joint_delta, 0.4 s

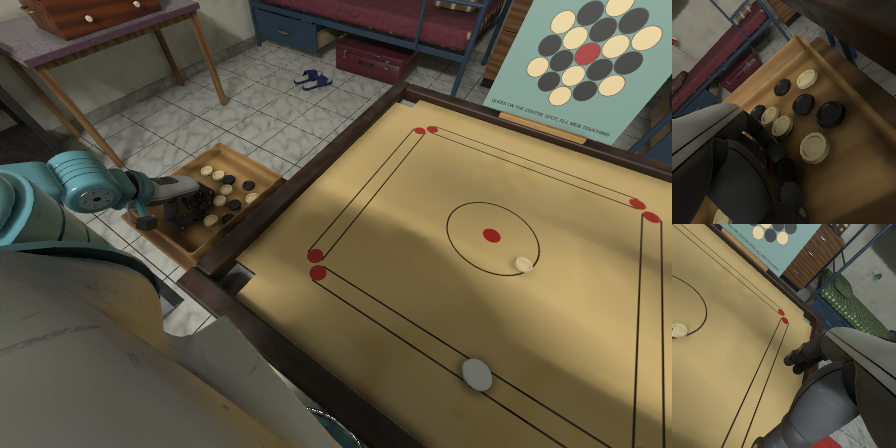R joints 86 50 -46 132 -123 106 -117, 526 -211 871, 0 0 -100, 100 0 0, 96, tips 15 -12 123, 21 106 124, 4 106 125. L joints 110 137 -122 129 52 -31 26, 291 522 663, 0 0 -100, -95 -30 0, 15, tips 16 -26 107, 17 -66 108, 6 -45 64. Torso joints 104. Camera 222 49 1142, 44 40 -81, 67 -74 0

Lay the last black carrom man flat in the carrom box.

L504499494498494500503497t501499499i501504498m500500500
